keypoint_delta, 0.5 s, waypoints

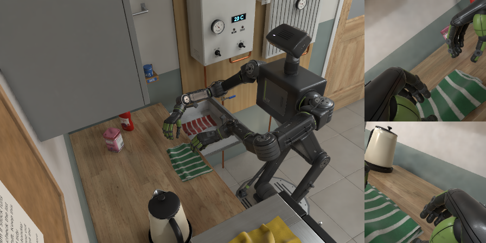R -139 1031 1160, -5 82 -56, -58 -48 -66, 34, tips 15 22 125, 21 71 126, 4 71 126, -12 72 122, -27 74 109. L -18 1031 1059, -49 87 -3, 86 49 16, 29, tips 15 -25 124, 21 -69 125, 4 -69 125, -13 -69 121, -28 -72 109. Base. Camera 2002, -6 62 78, 100 9 0

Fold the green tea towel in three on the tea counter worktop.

R538495493491514532477517524t500497500i500503500m500503500r500503500l500503500 L515498462537510500513512493t500506500i500495500m500495500r500495500l500495500 B500500500
